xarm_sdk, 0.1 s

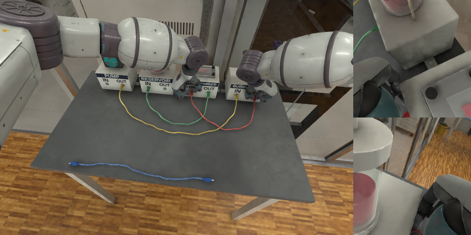R 756 -281 36, 21 9 -97, 0 -100 -9, 0, tips 23 43 133, 27 69 135, 9 56 78. L 755 10 37, 13 -49 -86, 5 -87 50, 13, tips 24 -35 134, 26 -81 136, 9 -55 92. Base. Head 7 53. Camera 163 9 629, 60 7 -80, 12 -99 0
right.set_servo_cartesian([756.0, -280.7, 36.2, -174.9, -11.9, -0.8])
right.set_gripper_position(0)
right.move_thumb(22.7, 43.1, 133.5)
right.move_index(27.2, 69.2, 135.5)
right.move_middle(9.1, 55.6, 78.4)
left.set_servo_cartesian([754.9, 9.6, 36.8, 149.9, -5.4, 6.2])
left.set_gripper_position(90)
left.move_thumb(23.8, -35.1, 133.8)
left.move_index(25.7, -81.4, 135.8)
left.move_middle(8.9, -54.7, 92.3)
base.move(0.0, 0.0, 0.0)
head.move(7.0, 53.0)

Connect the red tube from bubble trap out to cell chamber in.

right.set_servo_cartesian([755.9, -280.7, 36.2, -174.9, -11.9, -0.7])
right.move_thumb(26.5, 52.0, 130.3)
right.move_index(29.2, 59.1, 129.4)
right.move_middle(9.0, 55.6, 78.3)
left.set_servo_cartesian([755.5, 9.7, 36.2, 149.9, -5.3, 6.2])
left.set_gripper_position(88)
left.move_thumb(23.8, -34.8, 133.8)
left.move_index(25.4, -81.4, 135.7)
left.move_middle(8.9, -54.6, 91.9)
